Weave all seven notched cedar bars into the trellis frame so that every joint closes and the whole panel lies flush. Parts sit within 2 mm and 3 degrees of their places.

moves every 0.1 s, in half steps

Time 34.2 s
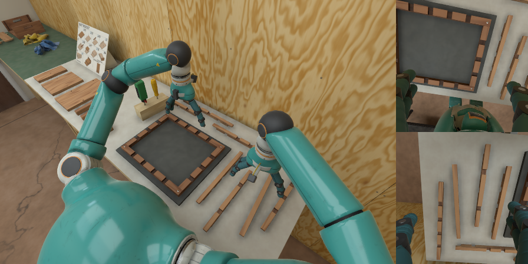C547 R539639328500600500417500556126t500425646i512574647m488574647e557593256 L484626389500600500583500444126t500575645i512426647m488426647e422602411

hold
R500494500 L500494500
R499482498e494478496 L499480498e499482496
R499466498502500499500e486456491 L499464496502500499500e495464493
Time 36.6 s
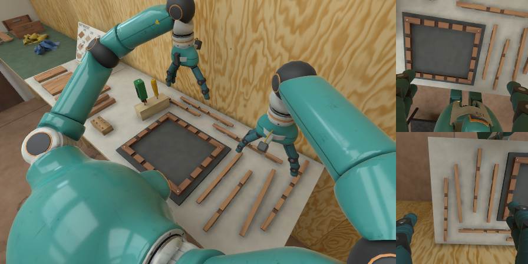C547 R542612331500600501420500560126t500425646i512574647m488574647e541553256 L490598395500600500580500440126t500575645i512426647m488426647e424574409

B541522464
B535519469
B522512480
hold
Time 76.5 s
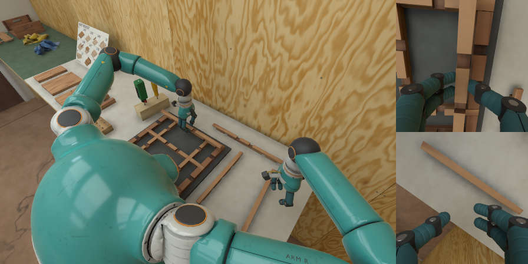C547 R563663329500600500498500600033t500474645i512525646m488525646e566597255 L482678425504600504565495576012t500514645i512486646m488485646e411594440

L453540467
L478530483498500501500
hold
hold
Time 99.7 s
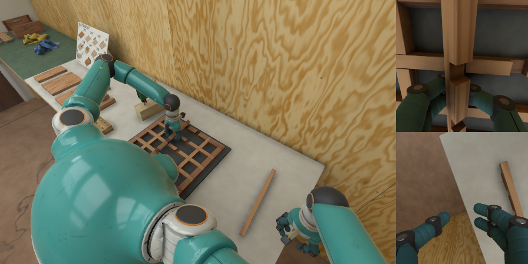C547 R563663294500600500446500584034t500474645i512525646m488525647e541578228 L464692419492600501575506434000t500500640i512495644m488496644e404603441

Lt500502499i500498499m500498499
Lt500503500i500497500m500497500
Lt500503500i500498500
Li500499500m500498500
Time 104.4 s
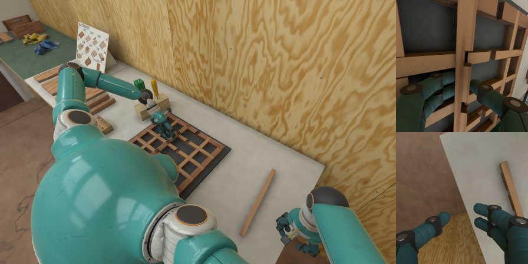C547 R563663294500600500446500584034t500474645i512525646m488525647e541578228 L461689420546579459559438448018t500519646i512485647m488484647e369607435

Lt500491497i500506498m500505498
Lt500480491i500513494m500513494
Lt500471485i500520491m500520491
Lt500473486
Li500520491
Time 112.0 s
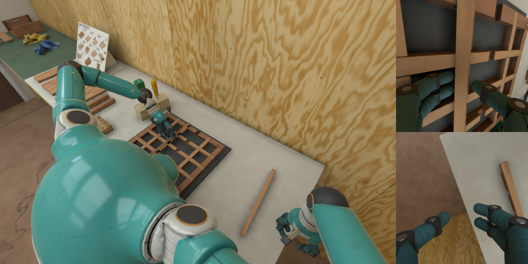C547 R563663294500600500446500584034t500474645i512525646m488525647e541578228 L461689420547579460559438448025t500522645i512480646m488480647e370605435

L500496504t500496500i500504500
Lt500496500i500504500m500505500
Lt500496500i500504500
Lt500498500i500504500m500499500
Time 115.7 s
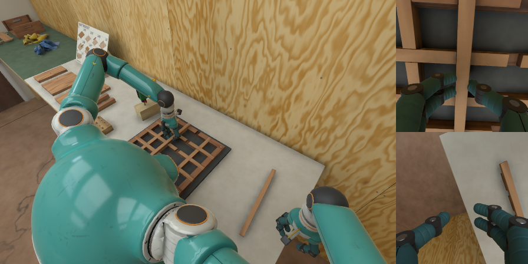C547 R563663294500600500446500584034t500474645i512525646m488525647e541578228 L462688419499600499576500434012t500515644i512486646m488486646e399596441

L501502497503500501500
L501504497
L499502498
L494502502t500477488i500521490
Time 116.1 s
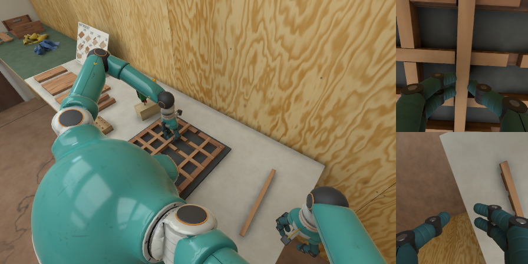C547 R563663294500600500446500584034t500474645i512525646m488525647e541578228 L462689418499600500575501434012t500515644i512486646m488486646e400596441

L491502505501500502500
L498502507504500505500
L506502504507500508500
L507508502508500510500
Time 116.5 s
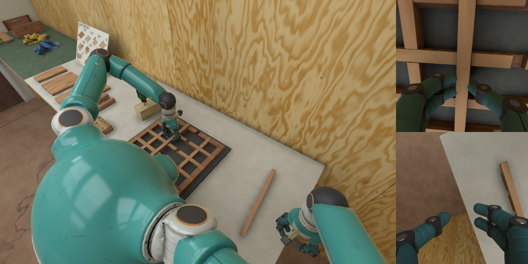C547 R563663294500600500446500584034t500474645i512525646m488525647e541578228 L462689419494600503575506435012t500515644i512487646m488487646e402597441

L506512498507500508500
L504508499
hold
hold
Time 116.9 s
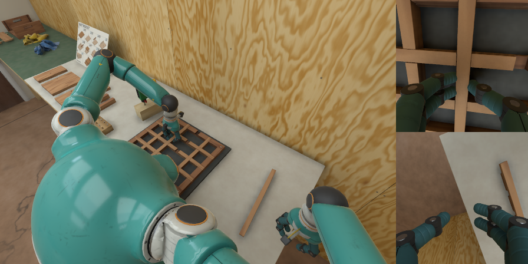C547 R563663295500600500446500584034t500474645i512525646m488525647e541578228 L462690419492599506575510435012t500515644i512487646m488486646e406597441

R501494515500496500500 L502502499t500482492i500515494m500516494
R500490534500494500500 Lt500494498i500505498m500506498
R500498560500488500500 L502500499t500501500i500499500m500499500
R497510576500484500500 L502496499t500502500i500498500m500498500
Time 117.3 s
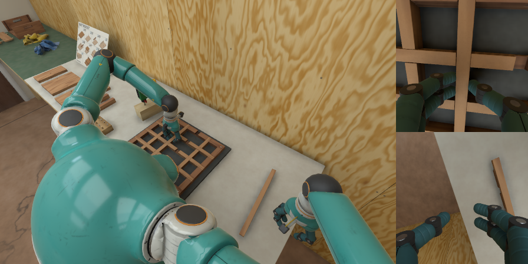C547 R562662303500600500441500581034t500474645i512525646m488525647e546582232 L462691419492599506575510435016t500517645i512484646m488484647e406597441

R496520589500480500500 L502484499t500503500i500498500m500497500
R494524595500478500500 L497468499t500504500i500497500m500497500
R493530593500480500500 L477454507t500507501i500492500m500492500
R492536591500480500500 L454444514499500498500
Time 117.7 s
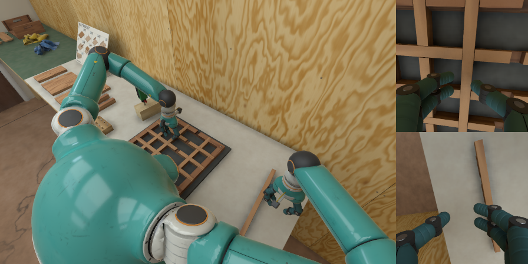C547 R561668323500600499429500571034t500474645i512525646m488525647e562594248 L459683419492600506575510435027t500522645i512479646m488479647e402594440

R491538587500480500500 L432446518497500497500t500504500
R489540583502480499500e534546588 L416452522497500497500t500503500
R492544578502482499500 L409458526497500497500
R495544571502484499500 L406460528497500497500
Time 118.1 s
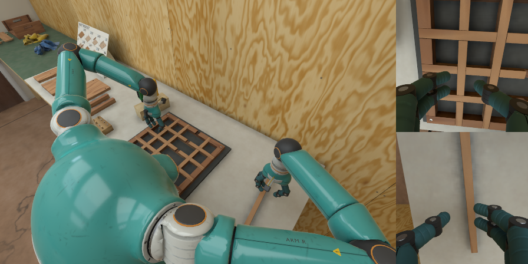C547 R559677341500600500420500560034t500474645i512525646m488525647e570605266 L442673424495600504575506435034t500526645i512475646m488475647e379588435

R497542548500490500500 L402464525497500497500
R499532526500494500500 L401464521
R499518509 L401468521497500499500
L399474526497500497500
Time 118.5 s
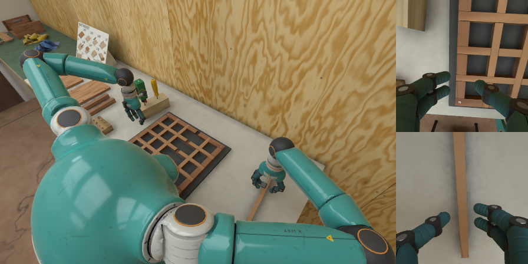C547 R559683346500600499418500557034t500474645i512525646m488525647e572610274 L420665429498600502575503434034t500526645i512475646m488475647e353587421

L402482525497500497500
L409486520497500499500e429512422
L432494513497500499500
L457504510
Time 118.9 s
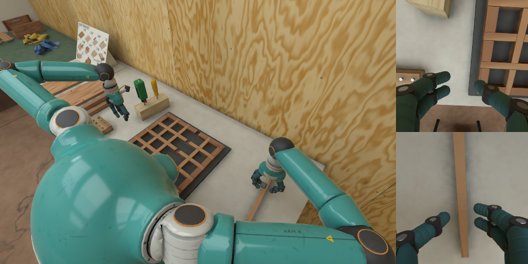C547 R559682346500600500418500557034t500474645i512525646m488525647e572610274 L403663433500600500576500434034t500526645i512475646m488475647e337589404

L479506506
L494502502
hold
hold
R501514504
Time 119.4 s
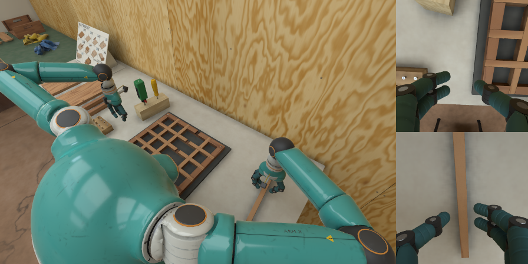C547 R559683346500600499418500557034t500474645i512525646m488525647e572610274 L402664433500600500576500434034t500526645i512475646m488475647e336589402

R500530506
R500542504
R501544502t500504500i500496500m500495500
R497538499
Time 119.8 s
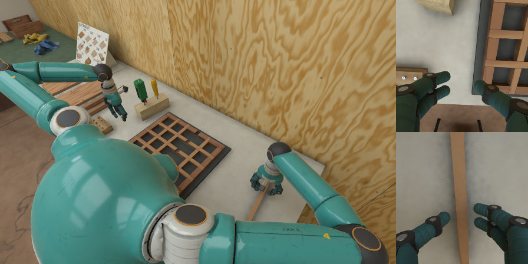C547 R559690347500600499418500557032t500475645i512524646m488524647e572615275 L402664433500600500576500434034t500526645i512475646m488475647e336589402

R497524499t500504500i500496500m500495500
R497512499t500504500i500496500m500495500
Rt500504500i500496500m500495500
Rt500504500i500496500m500495500
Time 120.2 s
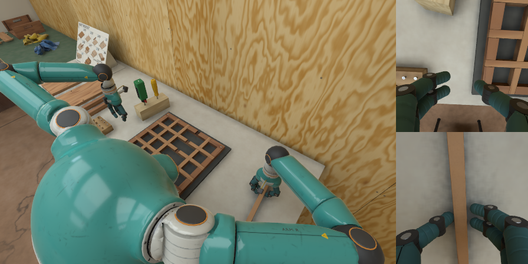C547 R559694347500600499418500557021t500480645i512519646m488518647e572616276 L402664433500600500576500434034t500526645i512475646m488475647e336589402

Rt500504500i500496500m500494500
Rt500504500i500496500m500494500
Rt500499500i500496500m500499499
R501494502t500499500i500496500m500500499
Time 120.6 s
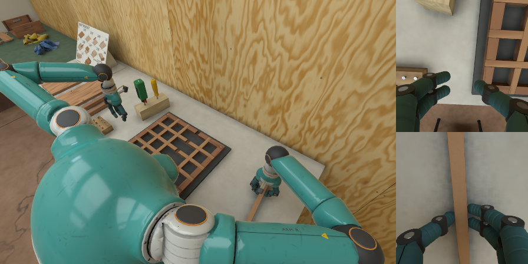C547 R559694347500600499418500557016t500482646i512515647m488515647e572616276 L402664433500600500576500434034t500526645i512475646m488475647e336589402

R501488502t500506498i500497499m500494498
R503474501t500518493i500491496m500486495
R502462499t500526487i500484492m500480491
R500454500t500527486i500481491m500478490
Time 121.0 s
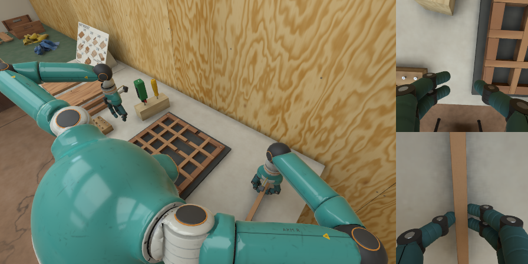C547 R559689347500600500418500557012t500484645i512514646m488513646e572614275 L402664433500600500575500434034t500526645i512475646m488475647e336589402

R498456501i500481491
R498472501
R500490500
hold
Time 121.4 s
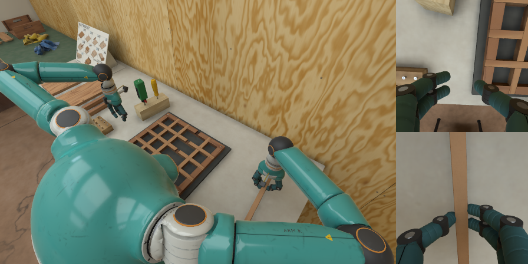C547 R559682347500600500418500557012t500485645i512514646m488513646e572611275 L402664433500600500576500434034t500526645i512475646m488475647e336589402

hold
R487492509
R471482524497500499500
R446478544495502498500
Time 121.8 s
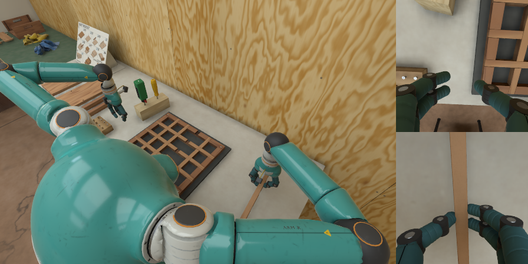C547 R555680350500600498418501557012t500485645i512514646m488513646e572611278 L402664433500600500576500434034t500526645i512475646m488475647e336589402

R427480556493502498500e500506588
R415486563493502498500e495508598
R409490563496504500500e486512602
R408492561e481514600
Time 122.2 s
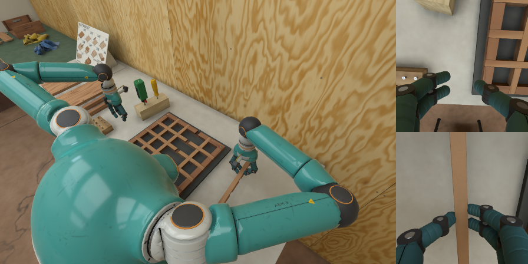C547 R536677364501600494419504559012t500485645i512514646m488513646e571614298 L402664433500600500575500434034t500526645i512475646m488475647e336589402

R408490561500502500500e474510598
R408494561500502500500
R408492568501504502500
R410496567501504502500
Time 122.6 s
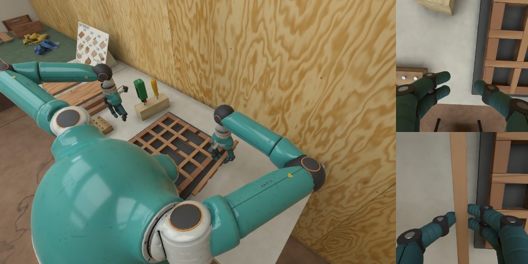C547 R517676377501600494421504561012t500485645i512514646m488513646e563616319 L402664433499600500576500434034t500526645i512475646m488475647e336589402

R410496567
R409500565502502499500
R405504565500504500500
R409508563500504500500
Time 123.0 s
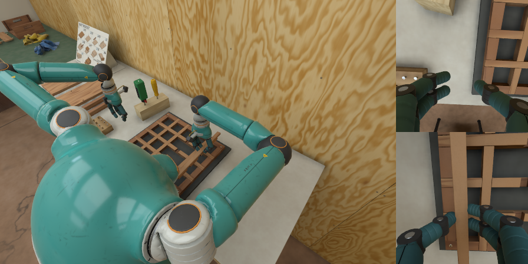C547 R497676391501600494422505563012t500485645i512514646m488513646e550618338 L402664433499600500576500434034t500526645i512475646m488475647e336589402

R412510562e424500570
R412516560503502501500
R413522557503504501500
R437528543
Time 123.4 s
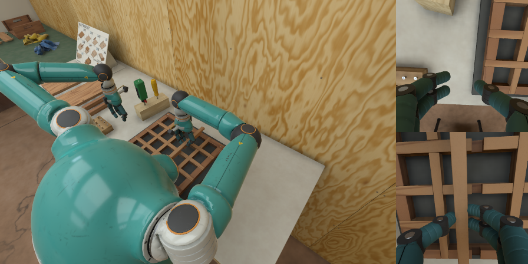C547 R478680404500600494423504564012t500485645i512514646m488513646e532619352 L402664433499600500576500434034t500526645i512475646m488475647e336589402

R467530526
R489520511
R497508503
hold
hold
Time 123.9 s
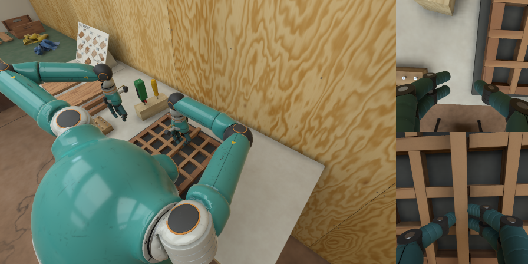C547 R476684406500600495423504564012t500485645i512514646m488513646e527621355 L402664433500600500575500434034t500526645i512475646m488475647e336589402

R504508505
R507514508501502502500
R504514505
R503510501t500525488m500477490
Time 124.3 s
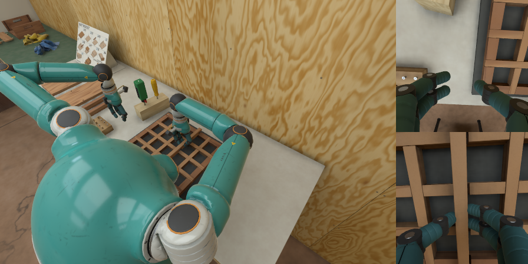C547 R477686407500600495424503565012t500485645i512514646m488513646e527623355 L402664433500600500576500434034t500526645i512475646m488475647e336589402

R499508496
R495508493
R498510494
R501512497
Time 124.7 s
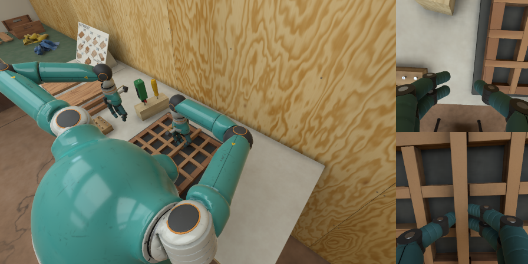C547 R476686407500600496424503565011t500485645i512514646m488513646e527623355 L402664433500600500576500434034t500526645i512475646m488475647e336589402

hold
hold
hold
R502506499
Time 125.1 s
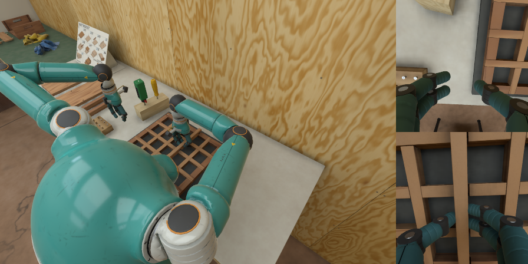C547 R476686407500600496424503565011t500485645i512514646m488513646e527623355 L402664433499600500576500434034t500526645i512475646m488475647e336589402

R502504499
R500504496
R498502494
R497504493
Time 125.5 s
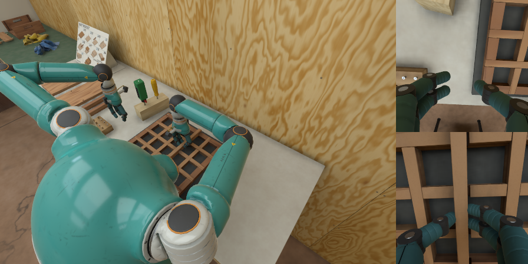C547 R476687406500600495424503565012t500484645i512514646m488513647e527624354 L402664433499600500576500434034t500526645i512475646m488475647e336589402

R496500495
R499502498
hold
R498504501
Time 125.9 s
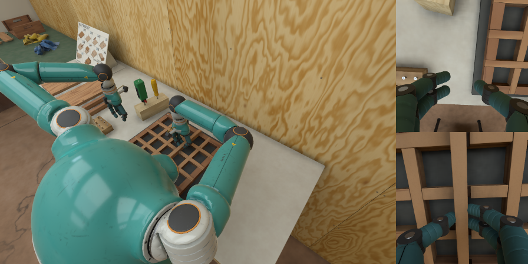C547 R476687406500600495424503565012t500485645i512514646m488513647e527624354 L402664433500600500576500434034t500526645i512475646m488475647e336589402

R498506501m500477489 L500500500
hold
hold
hold
R501500502
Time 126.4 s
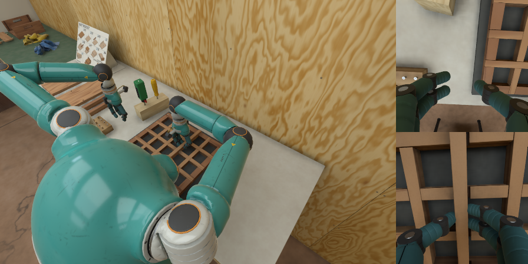C547 R476688406500600495424503565012t500485645i512514646m488513647e527624354 L402664433500600500576500434034t500526645i512475646m488475647e336589402

R501502504502500499500
R501504504
R503504503502500499500
R501504502
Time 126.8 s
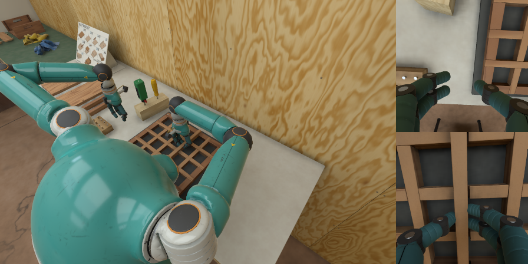C547 R476688406500600496424502565012t500484645i512514646m488513647e527624354 L402664433500600500576500434034t500526645i512475646m488475647e336589402

hold
R500502500
R500502500
hold
hold
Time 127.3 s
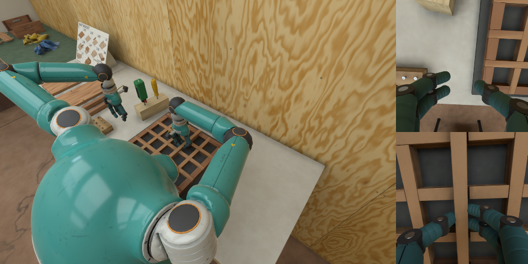C547 R476689406500600496424502565012t500484645i512514646m488513647e527625354 L402664433500600500576500434034t500526645i512475646m488475647e336589402

R498504501
R497506503502498499500t500524488i500481491m500476488
R491506505
R490504508
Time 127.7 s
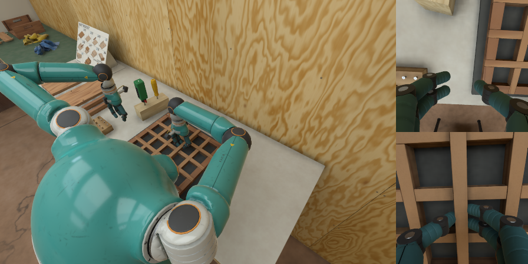C547 R475689407501600497424502564012t500484645i512513646m488512646e526625355 L402664433499600500576500434034t500526645i512475646m488475647e336589402

R498504505502500506500
R503502503508500510500
R504508500508500510500t500526487i500483492m500479489
R502514499507500508500
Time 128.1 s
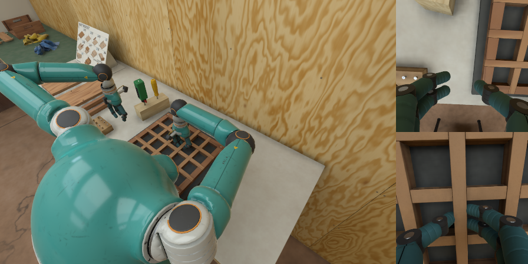C547 R475691407495600501424495564012t500483645i512512645m488512646e529627353 L402664433500600500576500434034t500526645i512475646m488475647e336589402

R502512499
hold
R500504500
hold
Rt500520492i500487495m500483493
Rt500507498i500495499m500494498
R502502499t500499500i500501500m500501500
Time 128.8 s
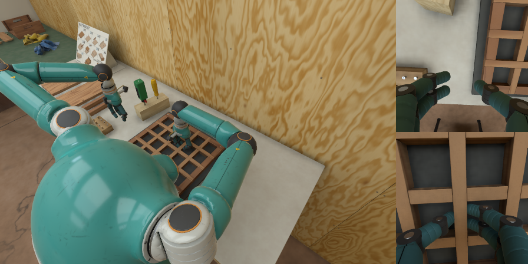C547 R475691407494600503424494564013t500482646i512513646m488513646e530628352 L402664433500600500576500434034t500526645i512475646m488475647e336589402

R502500499t500498500i500502500m500502500
R502498499t500497500i500503500m500503500
R502484499t500496500i500504500m500503500e503484501
R504466499t500492500i500509500m500510500
